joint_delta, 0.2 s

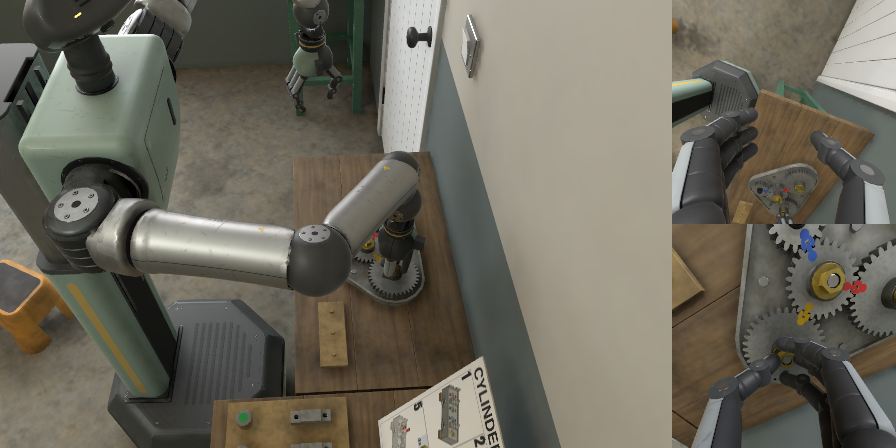R joints 96 20 -108 86 -71 7 90, 567 -75 59, 2 6 -100, 38 92 6, 13, tips 0 -13 144, 23 0 141, 0 18 147, -23 0 142. L joints 135 66 -126 129 -84 17 -14, 400 339 193, 0 0 -100, 95 31 0, 60, tips 0 40 145, 23 -38 147, 0 -38 147, -23 -38 147. Torso joints 702. Base. Camera 432 -778 1093, 1 62 -78, 100 -2 -1

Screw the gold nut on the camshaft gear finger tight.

R489496507498497479611487t500519490i500500500m500478492r500500500 L494500497499505493499499t500500500i500500500m500500500r500500500 T504 B500500500
